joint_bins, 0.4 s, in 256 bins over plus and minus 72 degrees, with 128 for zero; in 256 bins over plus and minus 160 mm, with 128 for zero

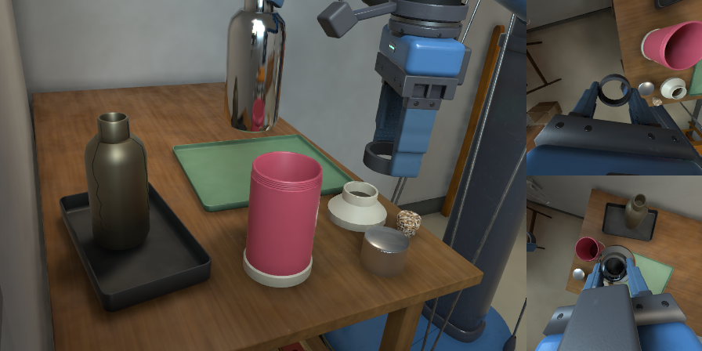R joints -10 19 115 2 -109 -4, 570 -117 386, 40 11 -91, 28 -96 0, 43. L joints -3 30 77 0 -107 149, 608 186 268, 0 0 -100, -56 -83 -1, 54. Torso joints 845. Base. Camera 1001 454 461, -56 -69 -46, -80 60 7

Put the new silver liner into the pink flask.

111 140 113 125 131 134 89 128 128 128 128 128 128 119 128 128 128 128
